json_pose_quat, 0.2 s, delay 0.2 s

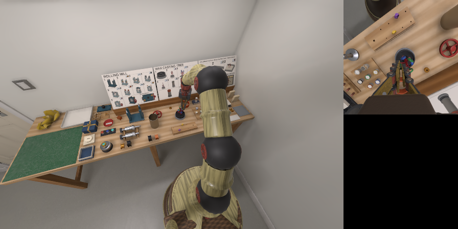R 667 -135 136, 0 0 -100, 52 86 0, 4. Camera 51 167 890, 59 -19 -79, -30 -95 0
{"arm": {"position": [0.667, -0.135, 0.136], "rotation": [0.001, -0.269, -0.963, -0.002], "gripper": 0.004}}

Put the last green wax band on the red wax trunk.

{"arm": {"position": [0.667, -0.136, 0.132], "gripper": 0.019}}
